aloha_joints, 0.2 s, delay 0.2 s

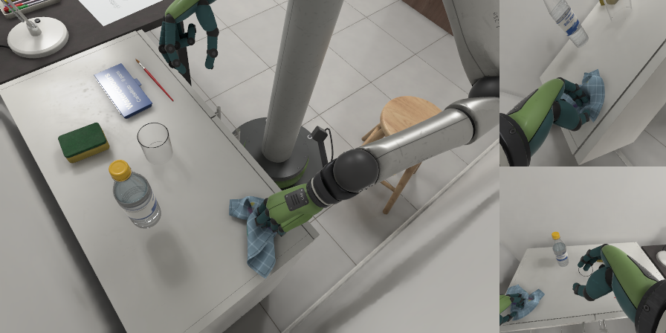R joints 58 11 -68 119 16 -106 118, 487 81 253, 28 50 -82, 87 -49 0, 35, tips 15 22 124, 24 72 125, 6 72 125, -10 40 66, -21 39 60. L joints 8 55 -20 99 61 -49 -12, 504 347 15, 3 -1 -100, -88 47 -3, 14, tips 16 -36 121, 23 -66 124, 6 -65 123, -10 -40 61, -21 -40 55. Camera 749 451 684, -38 -31 -87, -71 70 6
[0.140, 0.952, -0.356, 1.736, 1.057, -0.850, -0.201, 0.15, 0.016, -0.036, 0.121, 0.023, -0.066, 0.124, 0.006, -0.065, 0.123, -0.010, -0.040, 0.061, -0.021, -0.040, 0.055, 1.015, 0.195, -1.185, 2.075, 0.271, -1.846, 2.054, 0.37, 0.015, 0.022, 0.124, 0.024, 0.072, 0.125, 0.006, 0.072, 0.125, -0.010, 0.040, 0.066, -0.021, 0.039, 0.060]

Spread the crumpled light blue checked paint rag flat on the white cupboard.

[0.141, 0.947, -0.361, 1.729, 1.053, -0.853, -0.201, 0.05, 0.016, -0.041, 0.121, 0.023, -0.061, 0.124, 0.006, -0.061, 0.123, -0.010, -0.040, 0.058, -0.021, -0.040, 0.053, 1.015, 0.194, -1.185, 2.074, 0.271, -1.846, 2.054, 0.37, 0.015, 0.021, 0.124, 0.024, 0.072, 0.125, 0.006, 0.072, 0.125, -0.010, 0.040, 0.067, -0.021, 0.039, 0.059]
